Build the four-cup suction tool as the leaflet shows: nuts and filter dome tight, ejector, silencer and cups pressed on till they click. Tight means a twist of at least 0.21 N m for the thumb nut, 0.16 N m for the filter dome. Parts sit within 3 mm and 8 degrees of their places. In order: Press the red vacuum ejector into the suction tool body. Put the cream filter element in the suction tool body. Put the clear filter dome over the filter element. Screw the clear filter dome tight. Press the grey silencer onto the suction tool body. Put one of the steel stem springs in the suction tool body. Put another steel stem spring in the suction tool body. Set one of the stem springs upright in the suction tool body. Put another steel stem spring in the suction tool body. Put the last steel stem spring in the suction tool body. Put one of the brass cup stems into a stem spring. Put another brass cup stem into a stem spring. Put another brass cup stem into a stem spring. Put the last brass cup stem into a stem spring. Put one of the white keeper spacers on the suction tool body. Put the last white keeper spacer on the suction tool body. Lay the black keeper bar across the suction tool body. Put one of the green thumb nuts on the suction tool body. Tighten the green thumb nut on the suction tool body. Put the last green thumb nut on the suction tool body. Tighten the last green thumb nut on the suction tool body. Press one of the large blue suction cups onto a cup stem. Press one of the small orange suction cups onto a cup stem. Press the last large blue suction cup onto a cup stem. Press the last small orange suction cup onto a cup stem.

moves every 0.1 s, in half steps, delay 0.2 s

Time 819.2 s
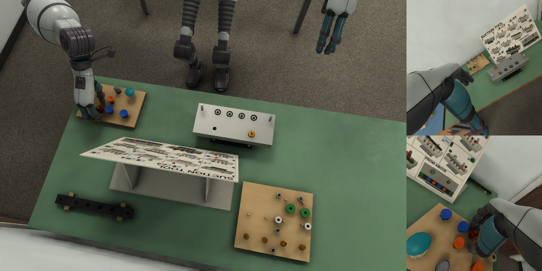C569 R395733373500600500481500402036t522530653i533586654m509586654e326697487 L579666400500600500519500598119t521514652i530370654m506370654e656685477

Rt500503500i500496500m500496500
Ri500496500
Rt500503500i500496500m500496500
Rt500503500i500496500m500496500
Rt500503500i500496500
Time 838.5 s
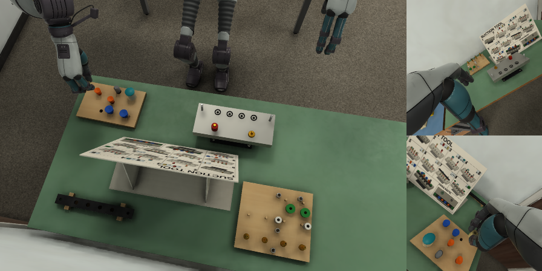C569 R401701378500600500499500400006t521544652i534571655m509571654e326687480 L580667400500600500519500598119t521514652i530370654m506370654e656685477

R595502474500490500500e542506421
R593498476500490500500e542502423
R593496476498490500500t503509497e547500424
R596500478498492500500e551506425
R595498476500492498500e553502427
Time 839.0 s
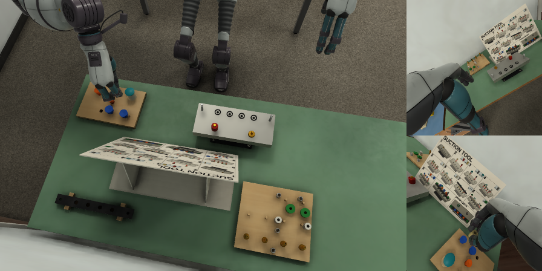C569 R425701372500600501507501400006t521544652i534571655m509571654e337689460 L579667400500600500519500598119t521514652i530370654m506370654e656685477

R595500476500490498500e556502430
R593498474500490500500
R593498474498490500500t501506499i498495498m500498499
R593502472500490500500
R592500470500492498500
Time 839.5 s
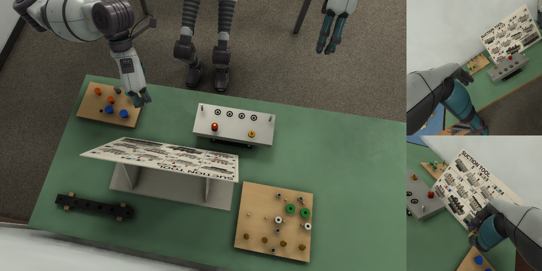C569 R448701366500600500515500401006t522544652i534571655m509570654e352689442 L579666400500600500519500598119t521514652i530370654m506370654e656685477

R594500472500492498500e567494443
R595500476498490498500
R595498476498490500500t501509497i499494498
R593496476498490500500t501510497m500497499
R595496474498490500500t501509498m500498499
